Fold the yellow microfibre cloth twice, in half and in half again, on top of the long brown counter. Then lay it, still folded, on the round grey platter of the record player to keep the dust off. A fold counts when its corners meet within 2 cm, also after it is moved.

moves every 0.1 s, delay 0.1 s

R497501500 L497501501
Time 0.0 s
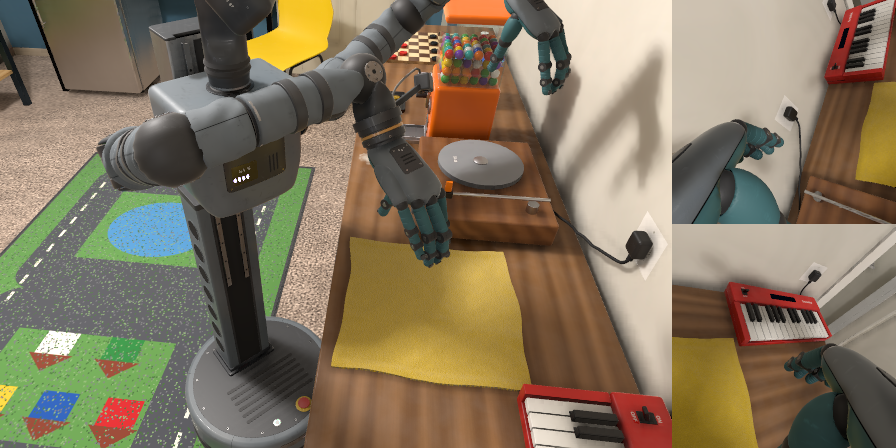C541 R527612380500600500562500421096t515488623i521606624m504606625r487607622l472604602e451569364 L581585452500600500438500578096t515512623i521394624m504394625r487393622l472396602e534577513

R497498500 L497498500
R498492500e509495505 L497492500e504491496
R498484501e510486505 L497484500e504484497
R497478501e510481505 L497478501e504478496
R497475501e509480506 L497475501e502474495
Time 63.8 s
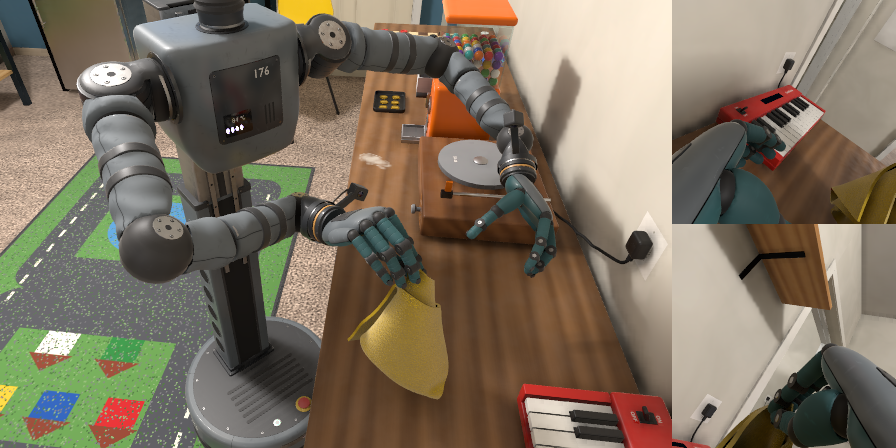C541 R526613360563538432526407473000t514542624i521548625m503554628r487547621l473549610e444595352 L567630390436547439431500573090t515506625i521401625m504401626r488400621l472401605e550593495

hold
hold
hold
hold
hold
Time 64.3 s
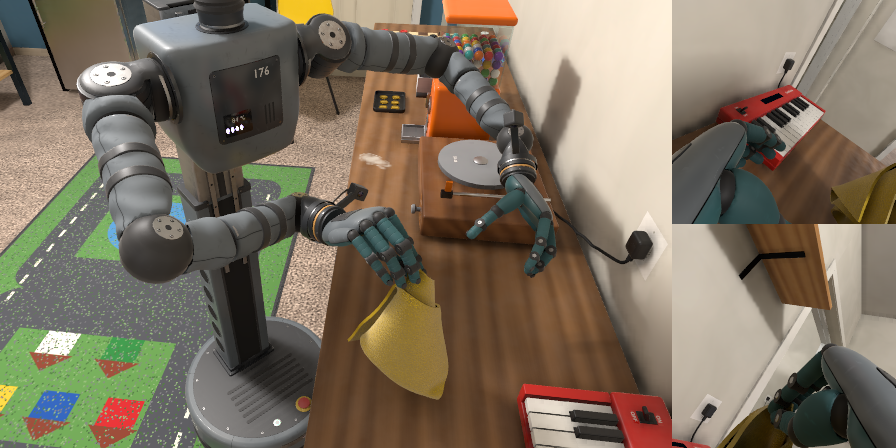C541 R526613360563538432526407473000t514542624i521548625m503554628r487547621l473549610e444595352 L567630390436547439431500573090t515506625i521401625m504401626r488400621l472401605e550593495

hold
hold
R498499500501500501500
R498499500503500503500
R499498499505500505500
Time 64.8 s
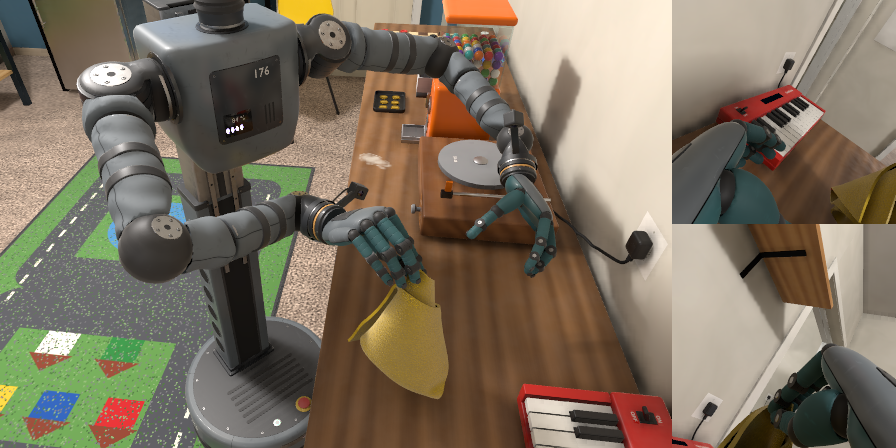C541 R526613360562541433528409470000t514542624i521548625m503554628r487547621l473549610e444594352 L567630390436547439431500573090t515506625i521401625m504401626r488400621l472401605e550593495

R499498499507500506500
R500498498508500508500
R501497497510500509500
R501497497511500510500e503489499
R501497498512500511500
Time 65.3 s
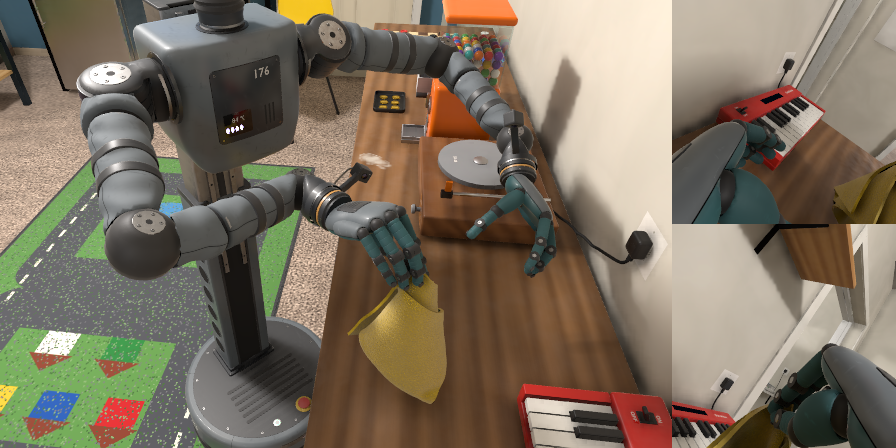C541 R527612358554561442541421455000t514541624i521548625m503554628r487547621l473549610e442590350 L567630389436547439431500573090t515506625i521401625m504401626r488400621l472401605e550593495

R501496497512500512500
R501497497512500512500
R501497496512500511500
R501498496512500511500e506488501
R501498496512500512500e508487502
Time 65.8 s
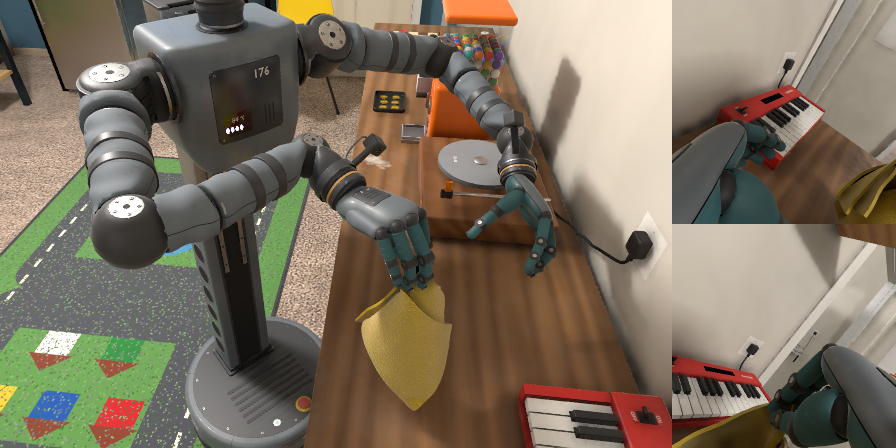C541 R528611357538583459556444439000t514541624i521548625m503554627r487547621l473549610e441584349 L567630389436547439431500573090t515506625i521401625m504401626r488400621l472401605e550593495

R501498497512500512500e511489504
R502498497512500511500
R502498497512500511500
R501498497512500512500
R501498496512500512500
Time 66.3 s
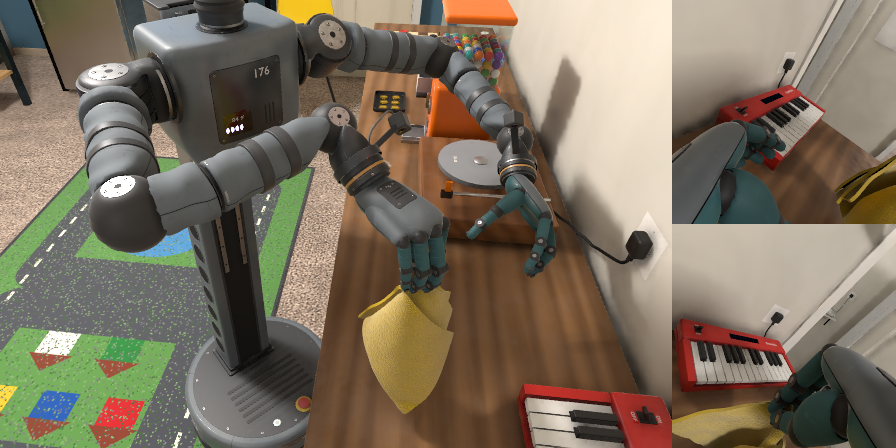C541 R529611356518596480566473429000t514541624i521548625m503554627r487547621l473549610e443579349 L567630389436547439431500573090t515506625i521401625m504401626r488400621l472401605e550593495

R501498496512500511500
R501499497512500511500
R501500497511500510500
R501499497510500509500
R500499498509500508500
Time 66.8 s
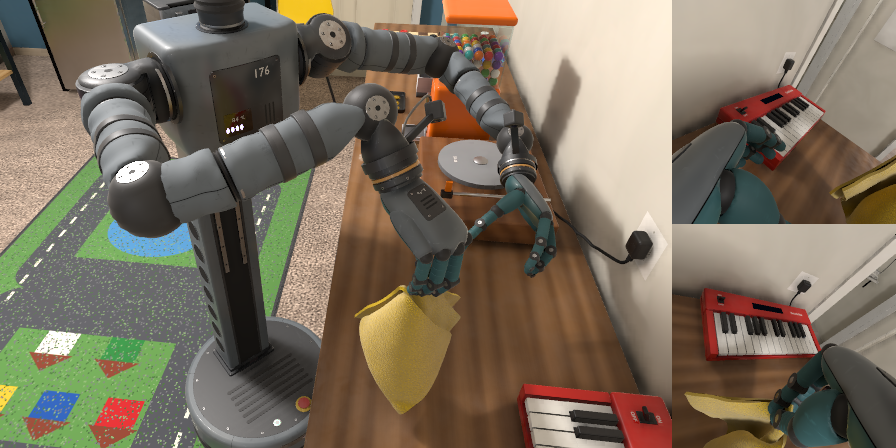C541 R531610354498600502568503427000t514541624i521548625m503553627r487547621l473549610e448576352 L567630389436547439431500573090t515506625i521401625m504401626r488400621l472401605e550593495

R499499498508500507500
R499500499506500506500
R499500499504500505500
R499500500504500503500
R498500500503500502500
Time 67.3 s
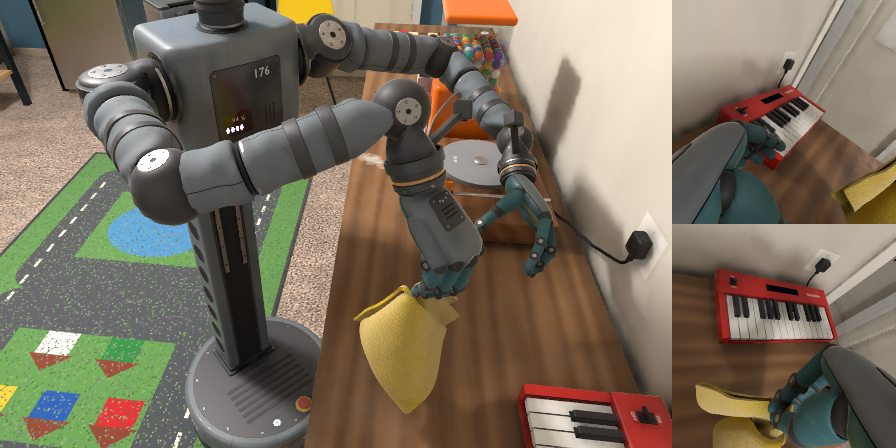C541 R531609354487598514567520428000t514541624i521548625m503553627r487547621l473549610e453574354 L567630390436547439431500573090t515506625i521401625m504401626r488400621l472401605e550592495

hold
hold
R497500500500500500500
hold
R497501501
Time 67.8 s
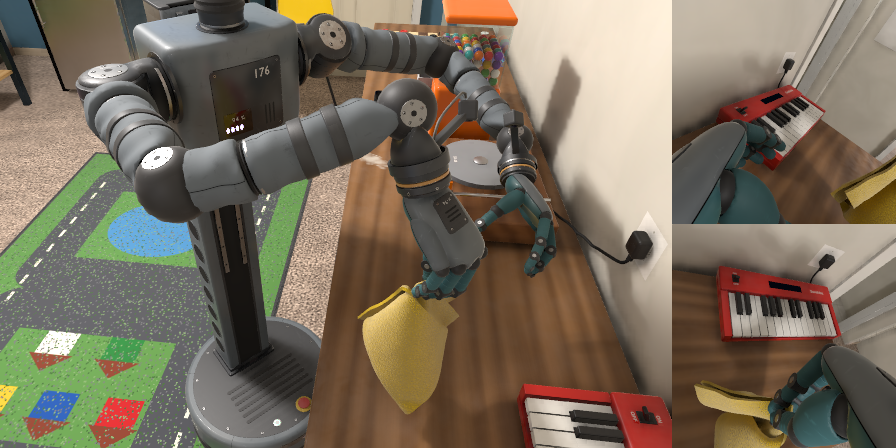C541 R531609354486598515567521428000t514541624i521548625m503553627r487547621l473549610e453574355 L567630390436547439431500573090t515506625i521401625m504401626r488400621l472401605e550592495

hold
hold
hold
hold
hold
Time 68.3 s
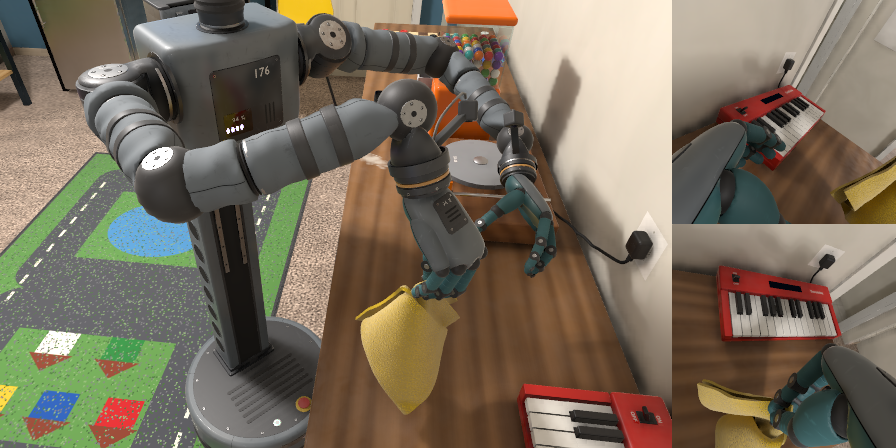C541 R531610354486598515567521428000t514541624i521548625m503553627r487547621l473549610e453574355 L567630390436547439431500573090t515506625i521401625m504401626r488400621l472401605e550592495

hold
hold
hold
hold
hold
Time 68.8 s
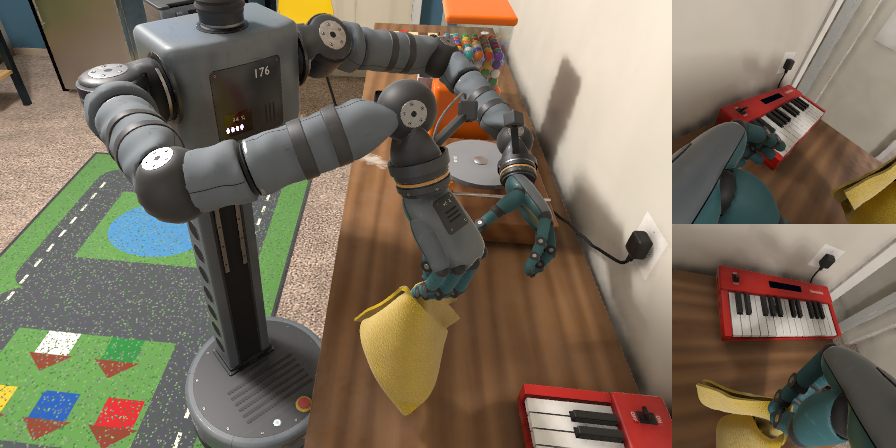C541 R531610354486598515567521428000t514541624i521548625m503553627r487547621l473549610e453574355 L567630389436547439431500573090t515506625i521401625m504401626r488400621l472401605e550592495

hold
hold
hold
hold
R497500501
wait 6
R496500501500498500500 L498499501
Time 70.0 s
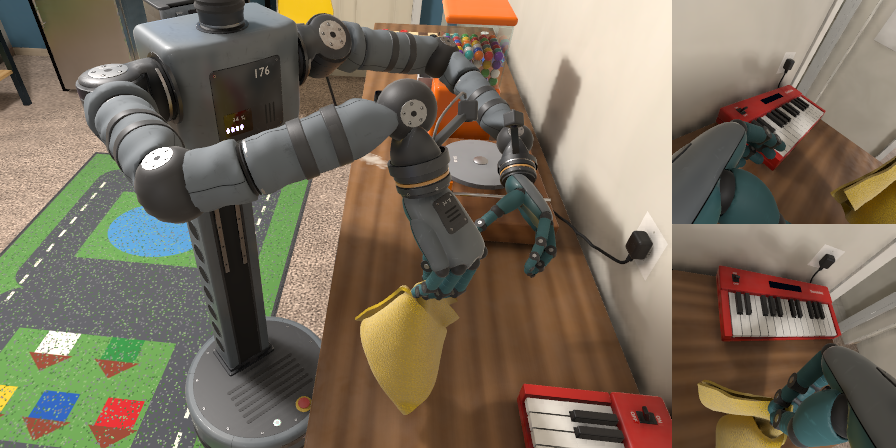C541 R531609354486598515567521428000t514541624i521548625m503553627r487547621l473549610e453574355 L567630390436547439431500573090t515506625i521401625m504401626r488400621l472401605e550592495

R495500500500496500500 L499498502501501499500
R494501500500495500500 L500498502502501497500
R493501500501493500500 L501498503503501496500
R492500500501491500500e502499502 L502497504504501496500
R491500500500489500500 L503496505504502496500
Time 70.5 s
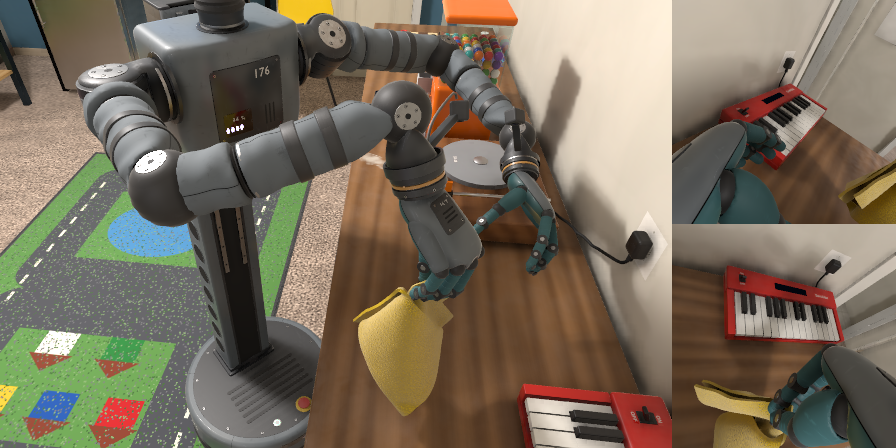C541 R529610353484598514573521436000t515541624i521548625m503553627r487547621l473549610e450574353 L568629391437552442432500574090t515506625i521401625m504401626r488400621l472401605e551591496

R490500500500487499500 L504496505505503495500
R489501500500486499500 L504496505506503493500
R489501499500485500500 L504495506506504493500
R489501499500485500500 L504495507506505493500
R488501499501485500500 L504496507506505492500
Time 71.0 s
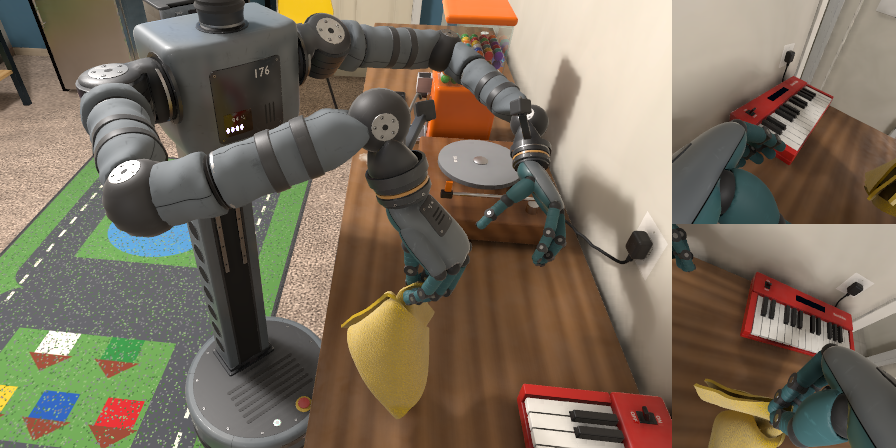C541 R525610352481598509588520457000t515541624i521548625m503553627r487547621l473549610e444576350 L572627394440564452437500578090t515506625i521401625m504401626r488400621l472401605e552588495

R488501500501484500500 L504496506506505492500
R488501499500484500500 L504496507506506492500
R488501499500484500500 L503496507506507491500
R488501499500484500500 L503496507505507491500
R488502500500485500500 L503496507505507491500
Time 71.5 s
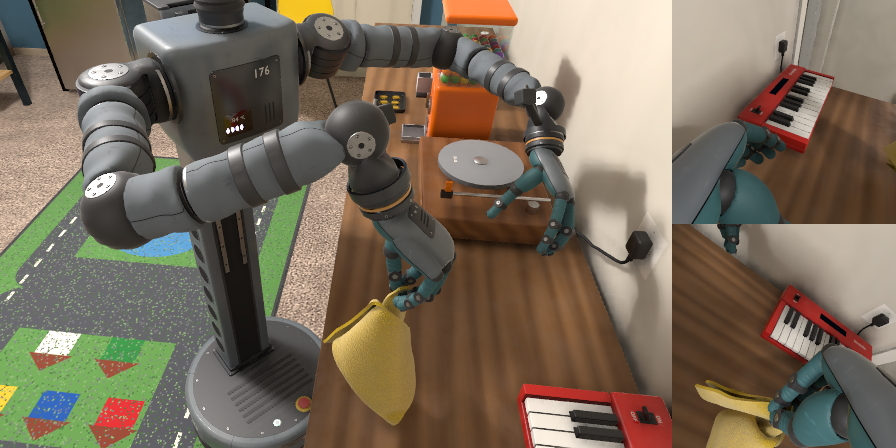C541 R520610351479598503597521485000t515541624i521549625m503553627r487547621l473549610e439578348 L576626398447577466447500585090t515506625i521401625m504401626r488400621l472401605e553587493

R488502500500485500500 L503496507505508491500
R489501499500484500500 L503496507505509491500
R489502499501484500500 L503497508505509490500
R488502499501484500500 L502497508504510490500
R488502500500485500500 L502497508504510490500
